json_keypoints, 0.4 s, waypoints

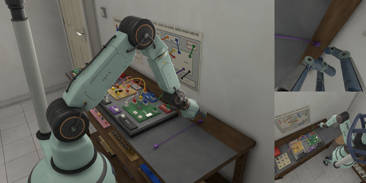R 615 -4 53, 67 2 -75, 74 2 67, 31, tips 0 28 102, 18 10 146, -18 10 147. Base. Camera -115 -676 758, 43 76 -49, 84 -53 -8
{"arm": {"points": [534.9, -5.6, 142.0, 596.0, -4.3, 35.7, 633.8, -3.4, 69.5], "thumb": [0.0, 28.3, 102.2], "index": [18.2, 10.0, 146.2], "middle": [-18.1, 10.4, 146.7]}, "base": [0.0, 0.0, 0.000]}

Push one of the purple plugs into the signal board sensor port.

{"arm": {"points": [544.5, 8.9, 120.5, 606.0, 4.7, 14.4, 643.5, 1.9, 48.4], "thumb": [0.0, 28.1, 101.6], "index": [17.5, 10.0, 145.9], "middle": [-18.1, 10.3, 146.8]}, "base": [-0.1, -0.1, 0.000]}
